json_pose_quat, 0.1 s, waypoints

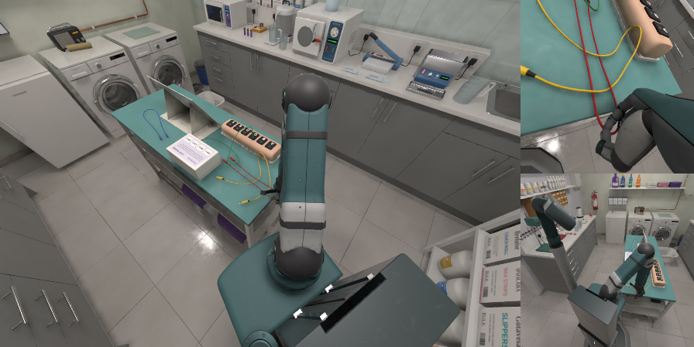R 339 -161 6, -25 16 -96, 80 -52 -29, 0, tips 18 39 106, 19 52 107, 6 45 63. Base. Head -31 53. Camera 4 135 812, 52 -31 -80, -51 -86 0
{"arm": {"position": [0.339, -0.161, 0.006], "rotation": [0.130, -0.868, -0.474, 0.071], "gripper": 0.000, "thumb": [0.018, 0.039, 0.106], "index": [0.019, 0.052, 0.107], "middle": [0.006, 0.045, 0.063]}, "base": [0.000, 0.000, 0.000], "head": [-0.537, 0.926]}

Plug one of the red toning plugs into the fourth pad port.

{"arm": {"position": [0.340, -0.160, 0.006], "rotation": [0.129, -0.868, -0.474, 0.071], "thumb": [0.019, 0.051, 0.100], "index": [0.021, 0.041, 0.101], "middle": [0.006, 0.044, 0.064]}, "head": [-0.528, 0.928]}
